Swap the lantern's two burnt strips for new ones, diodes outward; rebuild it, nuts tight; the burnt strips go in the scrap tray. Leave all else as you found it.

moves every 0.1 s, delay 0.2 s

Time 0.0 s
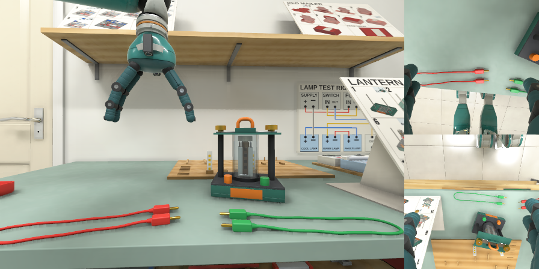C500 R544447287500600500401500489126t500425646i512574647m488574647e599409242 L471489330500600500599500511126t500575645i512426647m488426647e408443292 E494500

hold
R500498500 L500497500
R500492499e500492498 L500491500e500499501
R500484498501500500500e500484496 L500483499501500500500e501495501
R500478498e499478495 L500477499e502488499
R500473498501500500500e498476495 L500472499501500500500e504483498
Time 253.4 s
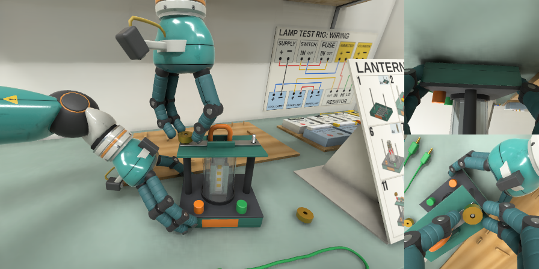C524 R489525311500600500412500547027t500477645i512522647m488521646e560444301 L488559311572569501499500600103t500560646i512440647m488440647e402501253 E484524

R501500501500440499500e502508503
R500500501500440499500
R499500500500439500500e501506502
R499500500500440500500
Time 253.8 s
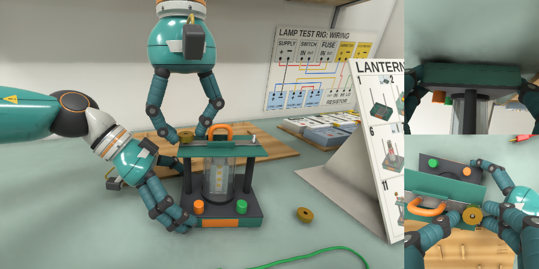C524 R490525311500600500408500461028t500477645i512522647m488522646e561447303 L488558311572569501499500600103t500560646i512440647m488440647e402501253 E484524

R500500501500440500500
R499501500500439500500e501507501
R499502500500440500500t500505500i500495500m500496500
R499502500500440500500e500506501
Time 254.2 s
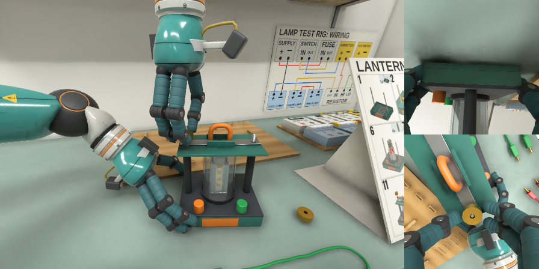C524 R489524312500600500474500403028t500477645i512522647m488522646e562450304 L488558311572569501499500600103t500560646i512440647m488440647e402501253 E484524

R500503500500453500500t500505500i500495500
R500501500500477500500t500504500i500495500m500496500
Rt500499500m500496500
Rt500505498i500497499m500498499
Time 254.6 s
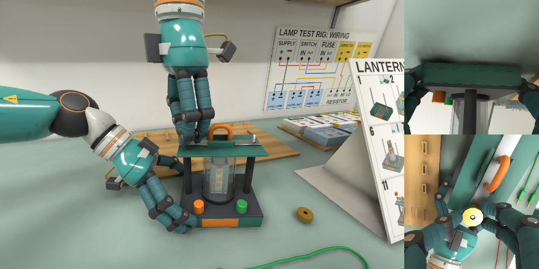C524 R489525312500600500554500416020t500481645i512518647m488519646e562453304 L489558311572569501499500600103t500560646i512440647m488440647e402501253 E484524

R500501499500500500500t500510496i500494497m500495498
R500501500500513500500t500514494i500492496m500492497
R500500500500537500500t500513495e499495499
R501500500500554500500m500492497
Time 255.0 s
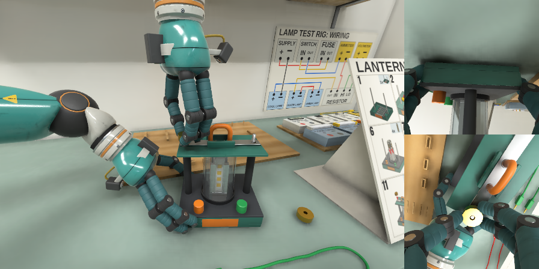C524 R489525311500600500556500417017t500482645i512515646m488517646e562453304 L488558311572569501499500600103t500560646i512440647m488440647e402501253 E484524

R501499500500560500500e500492498
R501499500500561500500
R501499500500560500500
R501500499500560500500e500491498
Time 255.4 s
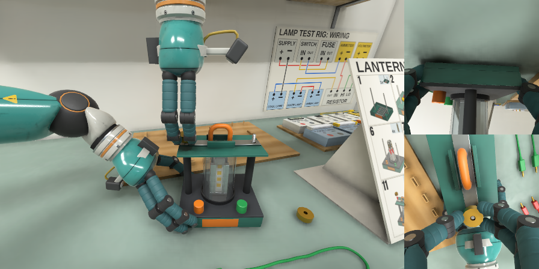C524 R489526312500600500481500402016t500483645i512515646m488517646e562451303 L488558311572569501499500600103t500560646i512440647m488440647e402501253 E484524

R501500499500560500500
R501499499500561500500
R501499499500561500500e498491498
R501500499500560500500
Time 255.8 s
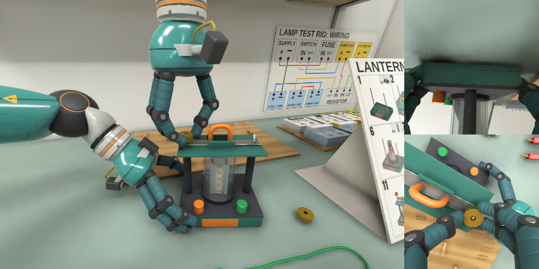C524 R490526311500600500411500454016t500483645i512515646m488517646e562448303 L489558311572569501499500600103t500560646i512440647m488440647e402501253 E484524

R500499499500560500500e497490497
R500499500500560500500i500491497m500490497
R500500500500560500500e496489496
R500500500500561500500
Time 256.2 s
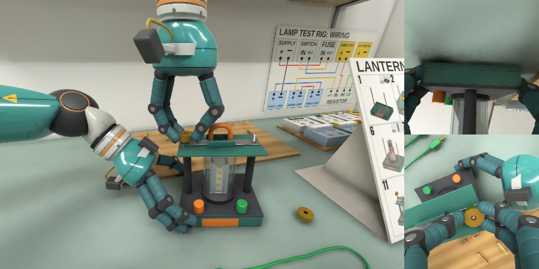C524 R490525311500600500409500540016t500484644i512516646m488518646e561444302 L489558311572569501499500600103t500560646i512440647m488440647e402501253 E484524

R500500500500561500500
R500500500500561500500e495489496
R500500501500561500500
R500500501500560500500t500505499i500496499m500496499e493488495
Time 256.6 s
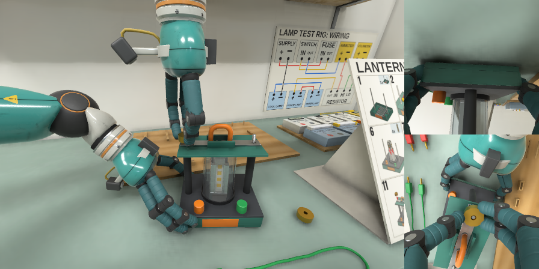C524 R489526311500600500475500597015t500484644i512516646m488517646e559441301 L489559311572569501499500600103t500560646i512440647m488440647e402501253 E484524

R500500501500561500500t500501500i500501500m500501500
R500499501500533500500t500499500i500502500m500502500
R501497500500486500500t500498499i500503500m500503500
R501497500500452500500t500497499i500503500m500503500e505506503
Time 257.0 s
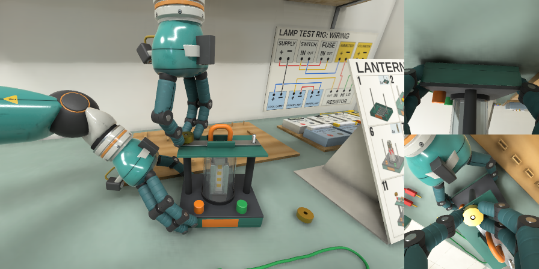C524 R489526311500600500557500582018t500482645i512516646m488518646e556436299 L489559311572569501499500600103t500560646i512440647m488440647e402501253 E484524

R501498500500441500500
R500499500500440500500
R500500500500440500500i500502500e505510504
R500501500500440500500t500499501m500501500
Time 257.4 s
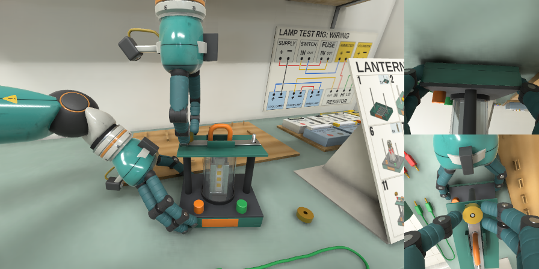C524 R489525311500600500493500600024t500479644i512520646m488521646e558438300 L488558311572569501499500600103t500560646i512440647m488440647e402501253 E484524

R501500500500439500500t500498501i500502500
R501500500500439500500m500501500e504509503
R501500500500439500500
R500500501500440500500t500499500i500501500e502508502
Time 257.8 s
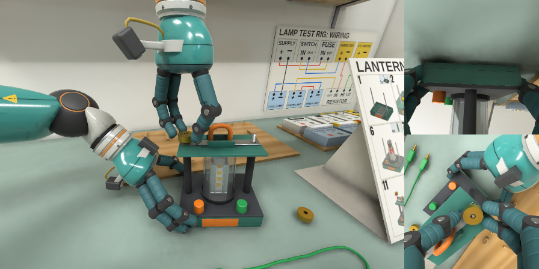C524 R490525311500600500418500557026t500478645i512521646m488521646e560443301 L489558311572569501499500600103t500560646i512440647m488440647e402501253 E484524

R500500501500440500500
R499500501500440500500e501507502
R500501501500440500500
R499500501500440500500
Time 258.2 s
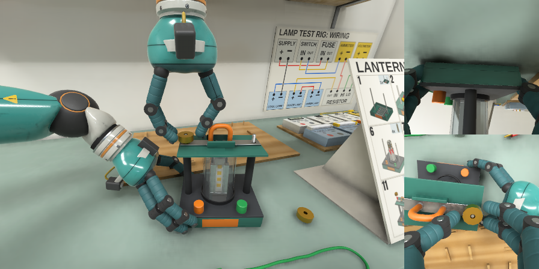C524 R490525311500600500404500471028t500477645i512522646m488522646e561447302 L489559311572569501499500600103t500560646i512440647m488440647e402501253 E484524

R500500500500439500500e501506501
R499500500500440500500
R499501500500440500500
R499503500500440500500t500505500i500496500m500496500e500507502
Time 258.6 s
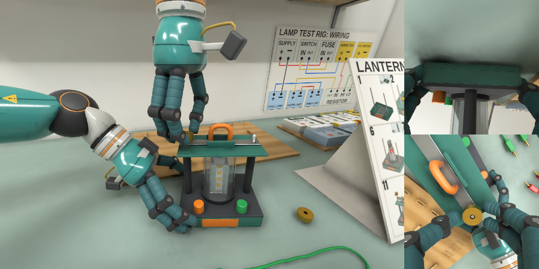C524 R489525311500600500474500403028t500477645i512522646m488522646e562451303 L488559311572569501499500600103t500560646i512440647m488440647e402501253 E484524

R499502500500440500500
R499502500500453500500i500496500m500496500
R500501500500477500500t500499500i500496500m500496500
Rt500499500i500496500m500496500
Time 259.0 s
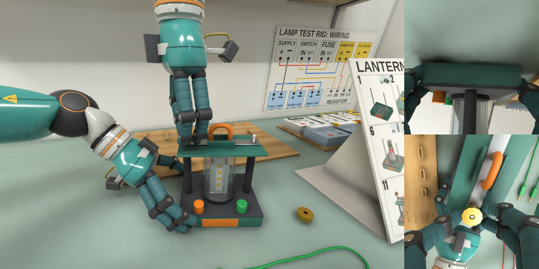C524 R489525311500600500548500412022t500480645i512519646m488519646e562453304 L489558311572569501499500600103t500560646i512440647m488440647e402501253 E484524

Rt500503499i500499500m500499500
Rt500509498i500496499m500497499
R500500500500513500500t500514495i500493497m500493497
R501500500500537500500t500513495i500491497m500492497e500494499
